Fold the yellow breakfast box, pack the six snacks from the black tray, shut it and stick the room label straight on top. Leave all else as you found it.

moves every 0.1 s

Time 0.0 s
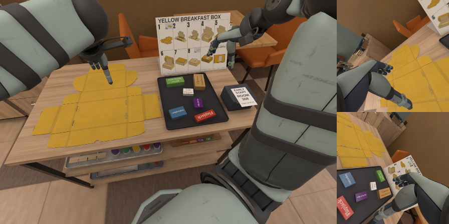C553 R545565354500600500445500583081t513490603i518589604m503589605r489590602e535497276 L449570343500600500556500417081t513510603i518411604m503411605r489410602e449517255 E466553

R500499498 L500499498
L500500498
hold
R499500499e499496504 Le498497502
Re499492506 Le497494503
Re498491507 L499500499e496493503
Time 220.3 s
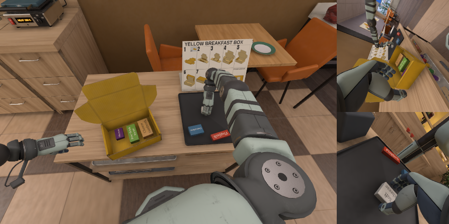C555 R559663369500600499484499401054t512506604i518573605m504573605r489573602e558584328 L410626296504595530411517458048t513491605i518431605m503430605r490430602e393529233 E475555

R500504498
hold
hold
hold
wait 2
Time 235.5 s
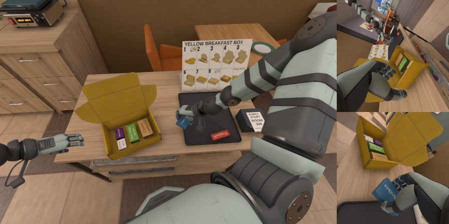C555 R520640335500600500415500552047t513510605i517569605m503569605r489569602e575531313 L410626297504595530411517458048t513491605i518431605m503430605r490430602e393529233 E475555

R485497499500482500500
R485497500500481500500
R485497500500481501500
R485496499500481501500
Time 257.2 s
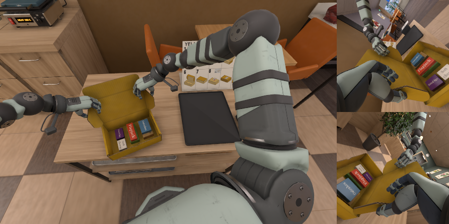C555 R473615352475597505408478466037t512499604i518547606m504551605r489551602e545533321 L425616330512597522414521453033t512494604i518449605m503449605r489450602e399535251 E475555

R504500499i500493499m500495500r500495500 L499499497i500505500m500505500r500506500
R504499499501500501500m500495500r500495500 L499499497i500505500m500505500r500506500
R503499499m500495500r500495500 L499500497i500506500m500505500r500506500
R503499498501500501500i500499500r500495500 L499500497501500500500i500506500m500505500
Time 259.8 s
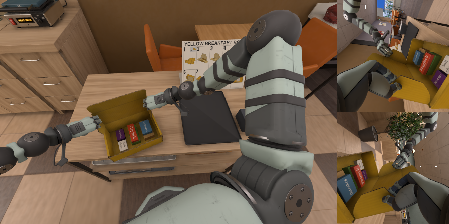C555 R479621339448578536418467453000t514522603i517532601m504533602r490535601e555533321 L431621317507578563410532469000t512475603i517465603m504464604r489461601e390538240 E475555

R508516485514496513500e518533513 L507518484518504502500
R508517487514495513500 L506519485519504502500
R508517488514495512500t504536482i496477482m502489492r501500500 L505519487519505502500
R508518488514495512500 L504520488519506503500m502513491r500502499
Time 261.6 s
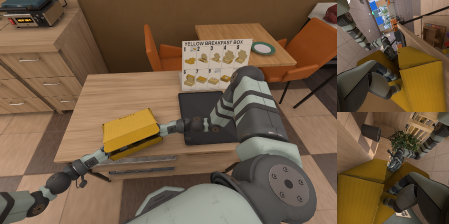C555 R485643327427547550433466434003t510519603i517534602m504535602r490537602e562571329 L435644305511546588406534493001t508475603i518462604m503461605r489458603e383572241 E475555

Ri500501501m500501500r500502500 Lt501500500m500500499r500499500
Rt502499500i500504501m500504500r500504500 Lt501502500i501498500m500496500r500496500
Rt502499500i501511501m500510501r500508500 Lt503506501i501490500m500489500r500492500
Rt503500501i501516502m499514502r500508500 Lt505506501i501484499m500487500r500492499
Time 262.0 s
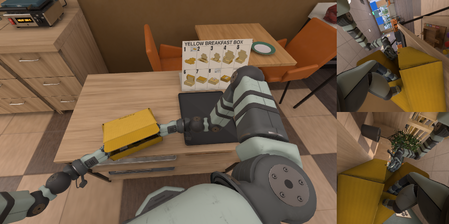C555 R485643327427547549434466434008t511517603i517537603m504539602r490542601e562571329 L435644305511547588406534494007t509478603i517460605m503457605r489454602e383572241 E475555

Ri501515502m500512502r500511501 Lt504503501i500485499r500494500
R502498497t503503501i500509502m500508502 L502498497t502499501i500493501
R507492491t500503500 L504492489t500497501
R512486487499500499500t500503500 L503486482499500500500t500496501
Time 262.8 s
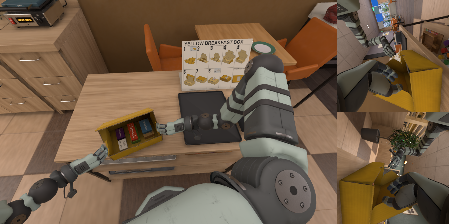C555 R495638325433558546429465439017t513523604i517552605m504552605r490553602e569558327 L431639296510558581407534486016t512476605i518447605m503447605r489448602e381560233 E475555

R522496512489503489500t500503500 L476495492484497498500
R520496511490503490500t500503500 L479497492486497498500e501478488
R512497506494502495500 L488498495492498499500
L496499498
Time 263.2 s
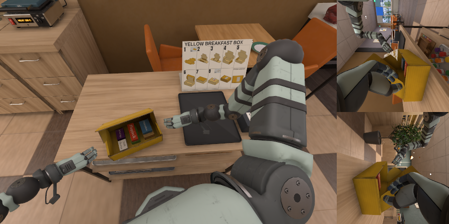C555 R503637330443572539422467447013t513526604i517552605m504552605r490553602e570548324 L422638293508572569409533476014t513474605i518447605m503447605r489448602e381552228 E475555

hold
hold
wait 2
R501500499
L501498499
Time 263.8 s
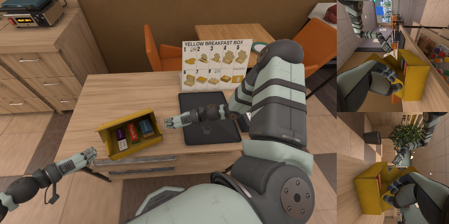C555 R503637330443572539422467447013t513526604i517552605m504552605r490553602e571549324 L422638293508572568409533476014t513474605i518447605m503447605r489448602e381551228 E475555

hold
hold
R500500501499500499500t499499500i500501500m500501500r500501500 L500498499499501500500t500501500i500499500r500499500
R497501512494500494500t499496500i500505500m500505500r500505500 L498487502493502500500t500504500i500496500m500496500r500495500
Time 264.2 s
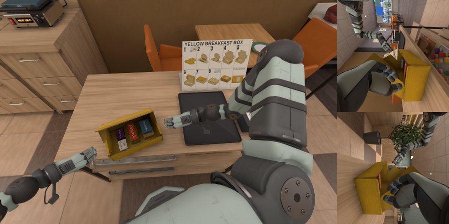C555 R503638330443573538422467447013t513526604i517552605m504552605r490553602e570549324 L422638293509573568409533476014t513474605i518447605m503447605r489448602e382551228 E475555

R495501524489501489500t500492500i500508500m500508500r500508500 L495475504486503500500t500508500i500493500m500492500r500492500
R494500531487502486500t500490500i500511500m500510500r500510500 L493469505483504500500t500510500i500490500m500490500r500490500
R493498532487502486500t500489500i500511500m500511500r500511500 L492467504482504500500t500511500i500489500m500489500r500489500
R493497532487502486500t500489500i500511500m500511500r500511500 L491466502482504500500t500511500i500489500m500489500r500489500
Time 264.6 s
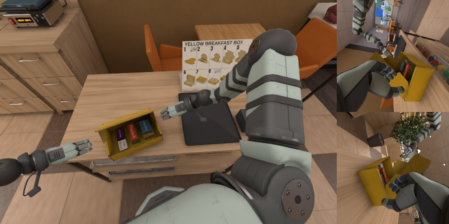C555 R501639342459588525415473454034t513516604i517563605m504563605r490564603e561542324 L419626294512587549407527474034t513484605i518437605m503437605r489437603e389534229 E475555

R494498532487502486500t500488500i500511500m500511500r500511500 L491466502482504500500t500512500i500489500m500489500r500489500
R494499532487502486500t500488500i500511500m500511500r500511500 L492467503483505500500t500512500i500489500m500489500r500489500
R493500533487502487500t500488500i500511500m500511500r500511500 L493468504483505500500t500512500i500489500m500489501r500489500
R488502538487502487500t500488500i500511500m500511500r500511499 L494469505482504500500t500512500i500489500m500489500r500489499
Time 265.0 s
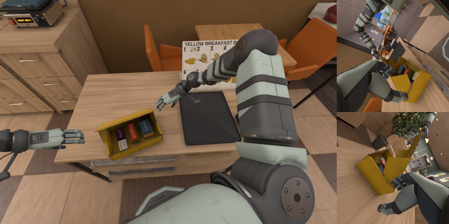C555 R499639356479598507410483461063t512502604i518577605m503577605r490578603e553545326 L416612295514596523406520474063t512498605i518423605m503423605r489422603e396524230 E475555

R483505541489502488500t500489499m500511500r500510499 L499471506482504500500t500511499m500489500r500490499
R474509538494501493500t500492499i500508499m500509500r500508500 L509475509483504500500t500508499i500492499m500491500r500492500
R465511531r500505500e476555505 L520481513484504500500r500494500
R457512512e473539500 L534489517485504500500
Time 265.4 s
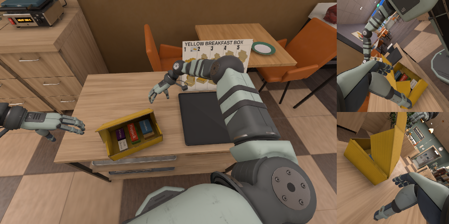C555 R490642370491599496408490463081t512491604i518588605m503588605r489589602e543566330 L418602298515599500404514475081t512509604i518413605m503411606r489412602e401522236 E475555

R453511492r500501500 L544497520487503500500
R450509482 L548500521487503500500
R451508478 L547502521488503499500
R452509476 L546504522491502499500
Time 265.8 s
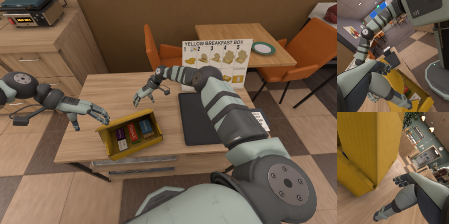C555 R466647366490599496407489464081t512490603i518589604m503589605r489590602e530571328 L439600307514596476403509478081t512510603i518411604m503410606r489410602e407526251 E475555

R454510475 L546506522493501500500
R456509474 L547508520496501500500
R462508475 L543509517
R479506477 L527506510
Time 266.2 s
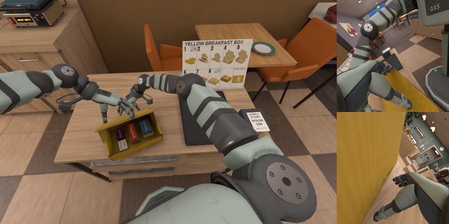C555 R447652355490599496407490464081t512490603i518589604m503589605r489590602e518575323 L458604316514594468402507479081t512510603i518411604m503410606r489410602e415532263 E475555

R497503481 L509502502
R503501488
R503500495
hold
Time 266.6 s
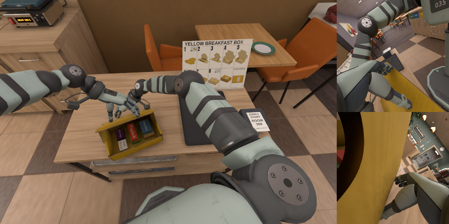C555 R446653351490599497407489464081t512490603i518589604m503589605r489590602e518571324 L461604317514594469403508479081t512510603i518411604m503410606r489410602e416532265 E475555

hold
hold
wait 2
R501498498
hold
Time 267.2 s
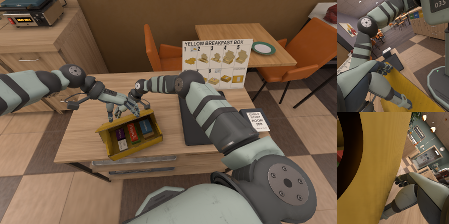C555 R446653351490599496407489464081t512490603i518589604m503589605r489590602e518571324 L460604317514594469403508479081t512510603i518411604m503410606r489410602e416532264 E475555

hold
Rt501499500
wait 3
Rt502500500
Rt502501500
hold
R501499498
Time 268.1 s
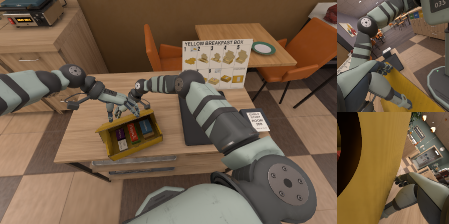C555 R446653351490599496407489464081t513489603i518589604m503589605r489590602e518571324 L460604317514594469403508479081t512510603i518411604m503410606r489410602e416532264 E475555

Rt502501501
hold
Rt501501501
Rt501500500
hold
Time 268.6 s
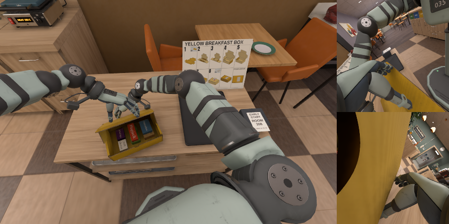C555 R446653351490599496408489463081t513491604i518589604m503589605r489590602e518571323 L460604317514594469403508479081t512510603i518411604m503410606r489410602e416532264 E475555

R501500498500501500500
hold
R501499499t501498500
R501499499500500500500
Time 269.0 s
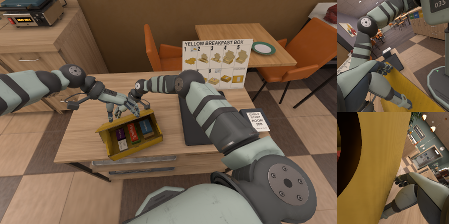C555 R446653351490599496407490464081t513490603i518589604m503589605r489590602e518571324 L460604317514594469403508479081t512510603i518411604m503410606r489410602e416532264 E475555

hold
Rt501499500 L500500499
hold
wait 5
L506510485501500501500
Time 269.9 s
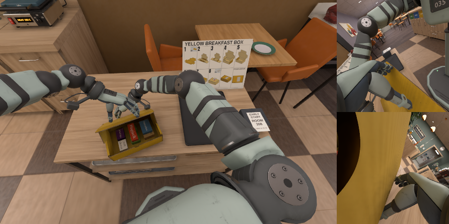C555 R446653351490599496407490464081t513489603i518589604m503589605r489590602e518571323 L461605317514594469403508479081t512510603i518411604m503410606r489410602e416532264 E475555

L512521472502500501500
Rt501500500 L514526469504500502500
L513529471505500502500e504495499
L512533474506501503500
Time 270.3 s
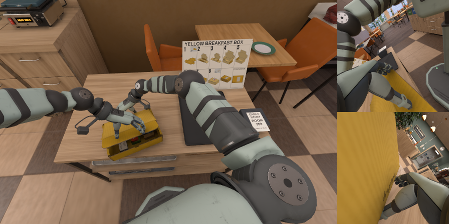C555 R446653351490599496407489464081t513489603i518589604m503589605r489590602e518571324 L466618304512596475402506479081t512510603i518411604m503410605r489410602e418528263 E475555

R501499499 L510536478508501504500
L510537480509500504500m501500500
L509537481510500504500
L507539484510500505500
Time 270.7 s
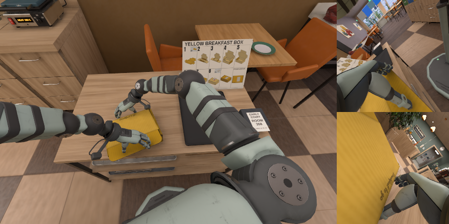C555 R446653351490599496407489464081t513489603i518589604m503589605r489590602e518571324 L470634297505599489402503480081t512510603i518411604m503410605r489410602e422529266 E475555

L506540488510500505500
L504538492509500504500
L503536493506500503500
Rt500501500 L502533495503501502500
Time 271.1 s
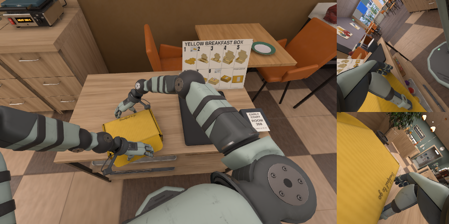C555 R446653351490599496407489464081t513489603i518589604m503589605r489590602e518571324 L471649294501600499402501480081t512511603i518411604m503410605r489410602e424538273 E475555

Rt499500500 L500530497m501501500
L498532499
L497529501
L498517502t499497501
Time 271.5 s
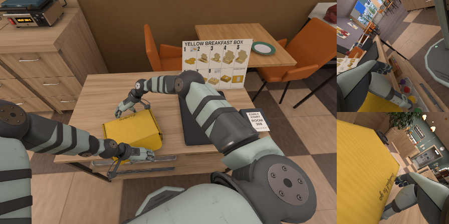C555 R446653351490599496407489464081t512489603i518589604m503589605r489590602e518571324 L471662293499600500402499481081t513511603i518411604m504411605r491408601e425549277 E475555

L499503501m499499500r499502501
Rt502501500 L499490502t499500500
L498480504500499500500t500501500r498503501
L497476507
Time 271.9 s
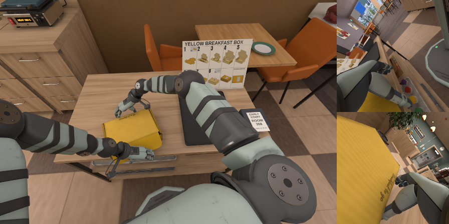C555 R446653351490599496407489464081t510491603i517589604m503589605r489590602e518571324 L471658294500600500402500482081t513510603i518411604m503410605r492409602e425547276 E475555

Rt503499500 L495475511t499501500
Rt504498500 L494476513r496502501
Rt505497500i502500500 L493477515
L492479517
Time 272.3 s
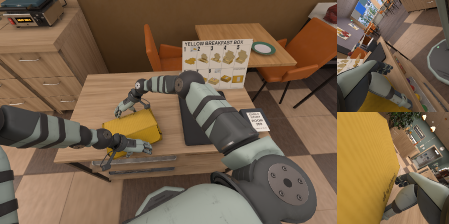C555 R446653351490599496407489464081t510489603i517589604m503589605r489590602e518571324 L468649299500600500402500482081t513510603i518411604m503410605r491410602e425539273 E475555

Rt506499500 L491481518r496502501
Ri502500500 L491483518
Rt506500500 L491484517r496502501
Rt506500500i502500500 L491485518
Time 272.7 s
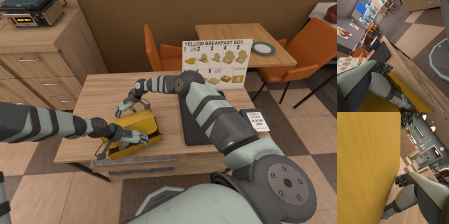C555 R446653351490599496407489464081t513489603i518589604m503589605r489590602e518571323 L465643306500600500402500482081t512511603i518411604m503410605r489410602e424536271 E475555

L491486518
Ri502501500 L494491511r498502500
L499493502r499502500
Rt505499500 L504485490e496489491
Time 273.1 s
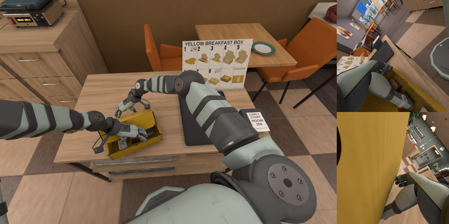C555 R446653351490599496407489464081t514490603i519590604m503589605r489590602e518571323 L464639308500600500402500481081t512511603i518411604m503410605r488411602e424534270 E475555

L508473480r500501500e497477484
Rt503500500 L509465478
Rt502501500i500499500 L509462481
Rt501501500 L508462485
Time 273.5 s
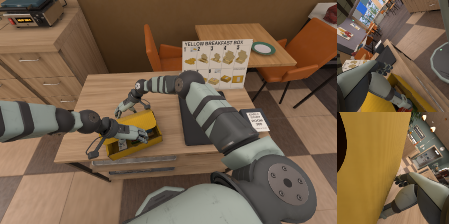C555 R446653351490599496407489464081t516490603i519589604m503589605r489590602e518571324 L467625301499600500402500481081t512511603i518411604m503410605r488411602e424523262 E475555

Rt500501500i499500500 L506465489r501499500
L500476500499500499500
Rt499501499 L494487511498500499500r501499500
Rt499501499 L495495511
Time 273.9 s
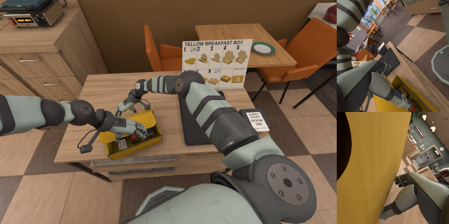C555 R446653351490599496407489464081t515492603i518589604m503589605r489590602e518571324 L466616302500600499402500481081t512511603i518411604m503410605r489410602e424517256 E475555

hold
Rt498498501
L501499498
hold
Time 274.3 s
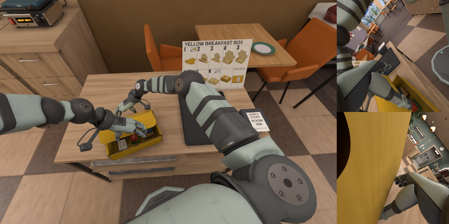C555 R446653351490599496407489464081t513490603i518589604m503589605r489590602e518571324 L466616303500600498402500481081t512511603i518411604m503410605r489410602e424517256 E475555

hold
hold
hold
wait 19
L500500500
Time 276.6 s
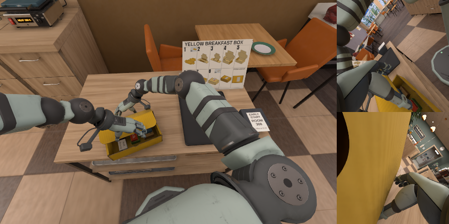C555 R446653351490599496407489464081t513490603i518589604m503589605r489590602e518571324 L466616303500600498402500481081t512511603i518411604m503410605r489410602e424517256 E475555

L498500505499501500500
L497502509
L498511505501501500500
L500520500503500501500
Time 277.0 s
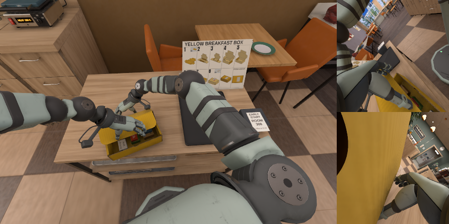C555 R446653351490599496407489464081t513490603i518589604m503589605r489590602e518571324 L465620305500600499402500482081t513511603i518411604m503410605r489410602e424520259 E475555

L502524497504500502500
L501524497505500502500
L501525498505500502500
L500525500505500502500
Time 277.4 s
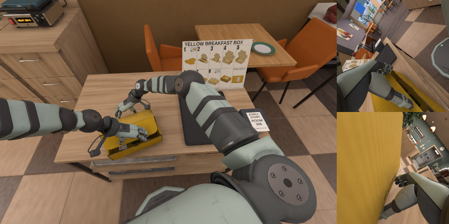C555 R446653351490599496407489464081t513490603i518589604m503589605r489590602e518571324 L466631305497600505402498482081t514511603i518411604m503410605r489410602e425524264 E475555

L498523503506500502500t498499500
L496522507506500502500t497499500
L496521508504501501500
L497521506502501501500t496499500
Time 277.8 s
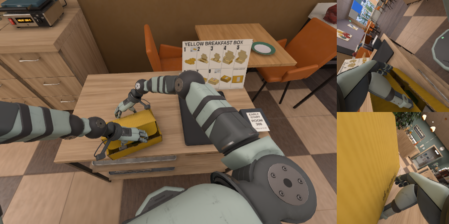C555 R446653351490599496407489464081t513490603i518589604m503589605r489590602e518571324 L464640308495599512402497482081t515511603i518411604m503410605r490410602e425531269 E475555

Rt500499500 L500520501
L502519497501500500500t495499500
L502511497
L501502497
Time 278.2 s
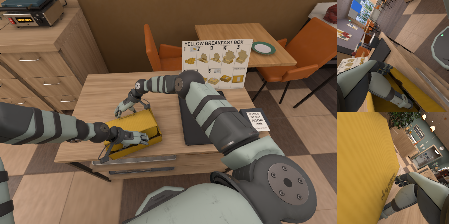C555 R446653351490599496407489464081t513489603i518589604m503589605r489590602e518571324 L465646307495599513402497482081t514511603i518411604m503410605r489410602e425536272 E475555

Rt500501500 L504495490
L507488483t496498499
L505473488
L502461497t500501500
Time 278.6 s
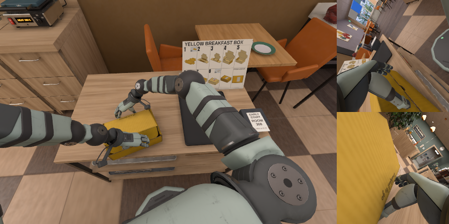C555 R446653351490599496407489464081t512489603i518589604m503589605r489590602e518571323 L466638303494599513402497482081t510509603i518411604m503410605r489410602e426530268 E475555

Ri500501500 L498463506496500498500t502502500
L495472513492500497500t503501500
L492487519488500495500t502500500
L490499523486500494500
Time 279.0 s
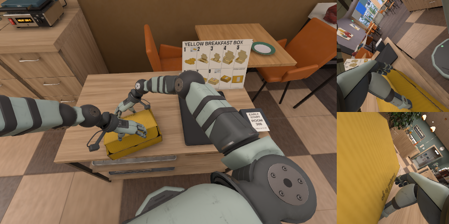C555 R446653351490599496407489464081t512490603i517589604m503589605r489590602e518571324 L464629309500600500402500482081t513510603i518411604m503410605r489410602e424526265 E475555

L489506523485500493500
L490506521486500494500
L494503512491500497500
Lm498502500
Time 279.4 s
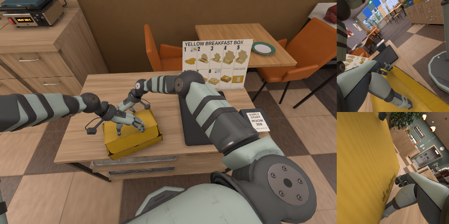C555 R446653351490599496407490464081t510490603i517589604m503589605r489590602e518571323 L461631315507598482402504483081t513510603i518411604m507407604r489410602e421538270 E475555

Rt503499500 Lm497505501
hold
Rt504499500 Lm496506501
Rt504499500i502501500 L499500500
Rt505499500 Lm495507501
hold
Rt505498499 Lm495508502
Lm494509502
Rt505496498i502501500
